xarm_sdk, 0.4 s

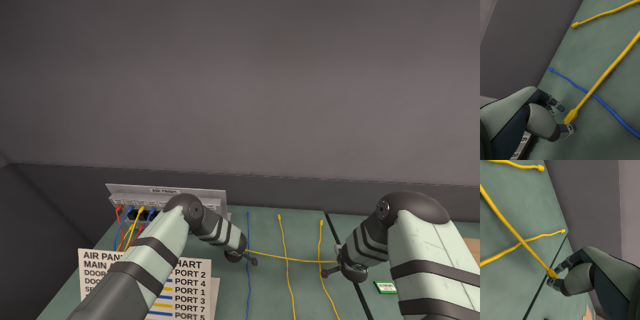R 477 -369 887, -2 -37 -93, 100 -9 2, 2, tips 14 29 104, 14 51 105, 6 38 52, -9 37 47. L 513 64 843, 3 13 -99, -100 6 -2, 16, tips 13 -19 105, 13 -59 105, 6 -37 62, -8 -34 56. Base. Camera 143 8 1598, 81 9 -58, 11 -99 0
right.set_servo_cartesian([477.4, -369.0, 887.1, 179.0, 21.8, 84.7])
right.set_gripper_position(26)
right.move_thumb(13.8, 29.4, 104.4)
right.move_index(13.8, 50.8, 105.2)
right.move_middle(5.8, 38.0, 52.2)
right.move_ring(-8.5, 36.6, 47.0)
left.set_servo_cartesian([512.6, 63.8, 843.4, -178.9, 7.8, -93.1])
left.set_gripper_position(172)
left.move_thumb(12.6, -19.1, 104.8)
left.move_index(12.6, -59.2, 105.1)
left.move_middle(5.7, -36.9, 62.3)
left.move_ring(-8.1, -34.0, 55.7)
base.move(0.0, 0.0, 0.0)

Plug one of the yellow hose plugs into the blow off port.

right.set_servo_cartesian([477.4, -368.9, 887.2, 179.0, 21.8, 84.7])
right.set_gripper_position(0)
right.move_thumb(15.0, 39.5, 101.4)
right.move_index(15.1, 40.6, 101.9)
right.move_middle(5.8, 37.5, 52.5)
right.move_ring(-8.5, 36.2, 46.9)
left.set_servo_cartesian([512.7, 63.9, 835.8, -178.9, 7.8, -93.1])
left.set_gripper_position(173)
left.move_thumb(12.8, -19.6, 104.1)
left.move_index(13.1, -59.7, 105.1)
left.move_middle(5.6, -36.9, 61.6)
left.move_ring(-8.1, -33.3, 55.4)
